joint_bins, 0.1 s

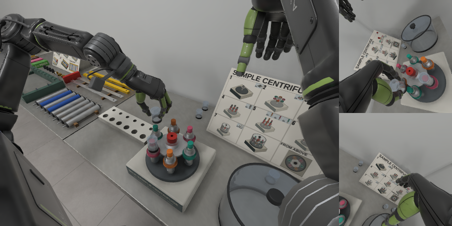R joints 131 34 -84 70 -89 99 -144, 520 -212 422, 0 0 -100, 100 0 0, 96, tips 15 -12 123, 21 106 124, 4 106 125, -13 107 122, -28 104 102. L joints 133 30 -106 111 104 -50 27, 421 -4 238, 12 2 -99, -58 81 -6, 22, tips 15 -27 124, 24 -63 125, 6 -66 125, -11 -42 56, -22 -42 51. Torso joints 329. Base. Camera 164 -307 550, 57 54 -62, 67 -74 -3

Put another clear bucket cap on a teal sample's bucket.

128 128 128 128 128 128 128 255 128 128 128 128 128 128 128 128 128 128 128 128 128 128 128 128 129 127 130 126 129 130 21 128 128 128 128 128 128 128 128 128 128 128 128 128 128 128 128 128 128 128
